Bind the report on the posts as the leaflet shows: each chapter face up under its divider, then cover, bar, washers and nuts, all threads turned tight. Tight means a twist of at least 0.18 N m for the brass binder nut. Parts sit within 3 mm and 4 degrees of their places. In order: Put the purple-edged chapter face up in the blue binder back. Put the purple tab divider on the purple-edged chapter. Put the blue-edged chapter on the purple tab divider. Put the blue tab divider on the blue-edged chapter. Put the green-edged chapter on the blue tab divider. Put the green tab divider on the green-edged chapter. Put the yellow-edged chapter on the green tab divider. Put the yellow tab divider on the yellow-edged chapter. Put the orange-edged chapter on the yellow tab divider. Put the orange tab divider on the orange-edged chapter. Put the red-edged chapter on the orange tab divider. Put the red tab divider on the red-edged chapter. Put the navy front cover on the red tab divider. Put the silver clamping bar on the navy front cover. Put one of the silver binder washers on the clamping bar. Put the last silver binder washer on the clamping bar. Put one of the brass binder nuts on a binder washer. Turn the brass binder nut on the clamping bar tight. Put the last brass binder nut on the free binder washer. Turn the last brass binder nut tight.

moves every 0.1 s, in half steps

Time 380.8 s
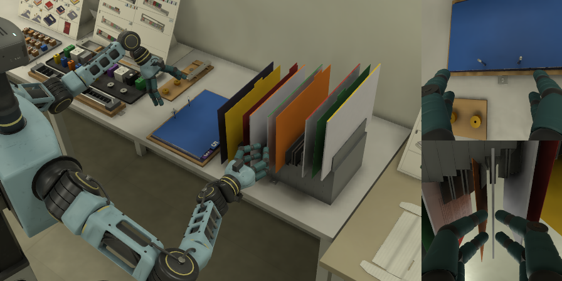C541 R517753524562500578422500562009t519487631i519512631m481513631r481487631e462729411 L446774633553584485440524424111t519566631i519434631m481434631r481566631e358746595

hold
hold
hold
R496498501
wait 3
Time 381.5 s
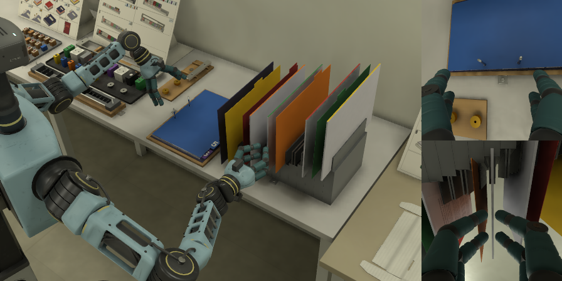C541 R517753524563500578422500563009t519487631i519512631m481513631r481487631e463729411 L446774633553584485440524424111t519566631i519434631m481434631r481566631e358746595

R507498511
R513498522
R521498530
R522498532
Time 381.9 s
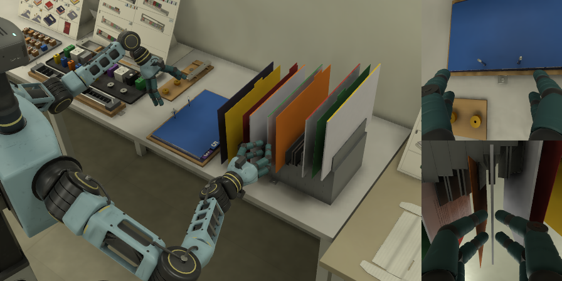C541 R520753527562500578422500562009t519487631i519512631m481513631r481487631e463731413 L446774633553584485440524424111t519566631i519434631m481434631r481566631e358746595

R522498532
R521498528
R515498519
hold
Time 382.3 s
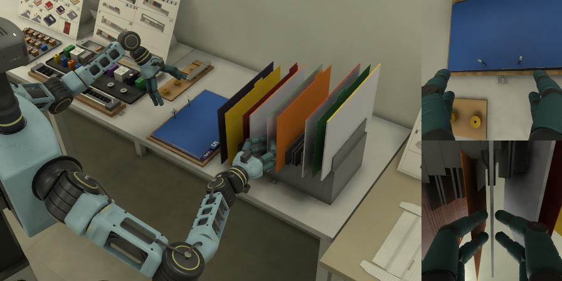C541 R523753532562500578422500562009t519487631i519512631m481513631r481487631e465734418 L446774633553584485440524424111t519566631i519434631m481434631r481566631e358746595

hold
Rt500506499i500496500m500496500r500505500
hold
Rt500505500m500496500
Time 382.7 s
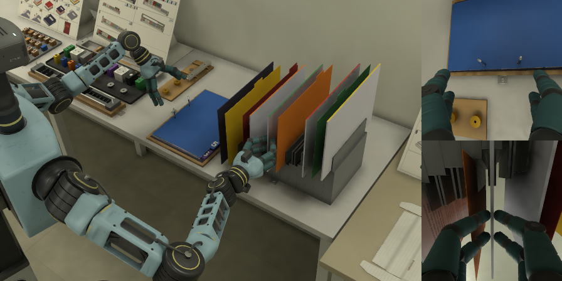C541 R524753532563500578422500563002t519492631i519510631m481510631r481491631e465734418 L445774633553584485440524424111t519566631i519434631m481434631r481566631e358746595

Ri500496500m500496500r500505500
Rt500499500i500501500m500501500r500505500
Rt500510495i500486493m500485493r500515493
Rt500519488i500472482m500471482r500528482
Rt500525483i500462472m500462471r500536470
